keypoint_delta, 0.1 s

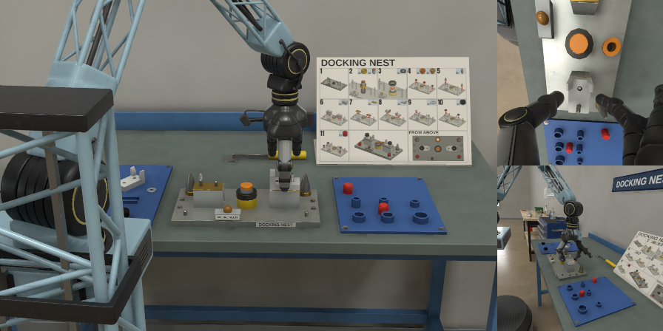R 76 664 1466, 0 100 -3, 5 3 100, 55, tips 0 -40 176, 30 122 159, 0 38 178, -30 124 158. Base. Camera 750, 0 40 92, 100 1 0

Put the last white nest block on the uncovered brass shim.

R484469506497500481504501519t500489500i500502498m500511500r500501499 B500500500
